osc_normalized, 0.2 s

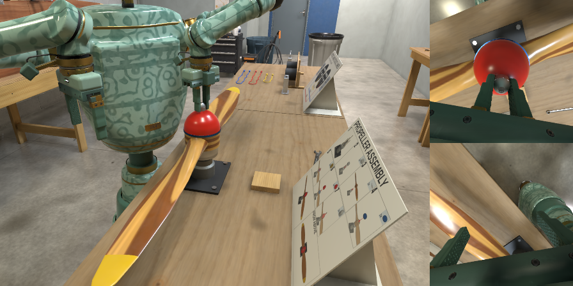R 391 -260 1168, 0 0 -100, -98 -18 0, 110. L 305 99 1115, 0 0 -100, -13 99 0, 23. Base. Camera 1057 -399 1433, -72 53 -44, 59 81 0

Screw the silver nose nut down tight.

[0.000, 0.000, 0.000, 0.000, 0.000, 0.000, -0.99, 0.007, -0.001, -0.001, -0.001, 0.000, -0.715, 0.76, 0.000, 0.000, 0.000]
